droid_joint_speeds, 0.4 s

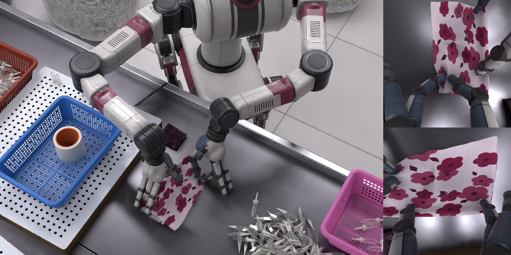R joints 128 61 89 93 -87 -83 81, 700 -366 18, 11 9 -99, 65 -76 0, 126, tips 0 -76 145, 23 103 129, 0 74 146, -23 101 131. L joints 124 -11 89 69 73 63 -57, 687 -247 19, 32 -38 -87, -78 -63 -1, 1, tips 0 11 144, 23 -102 130, 0 -8 147, -23 -98 133. Torso joints 25. Camera 1616 -485 1647, -56 13 -82, 23 97 0

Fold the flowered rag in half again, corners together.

[0.00, 0.00, 0.00, 0.01, 0.00, 0.00, 0.00, 0.00, 0.000, 0.000, 0.000, 0.000, 0.000, 0.000, 0.000, 0.000, 0.000, 0.000, 0.000, 0.000, 0.04, 0.00, 0.02, 0.01, 0.02, 0.03, 0.01, 1.00, 0.000, -0.020, -0.008, 0.000, 0.023, 0.019, 0.000, 0.029, -0.016, 0.000, 0.027, 0.025, 0.000]
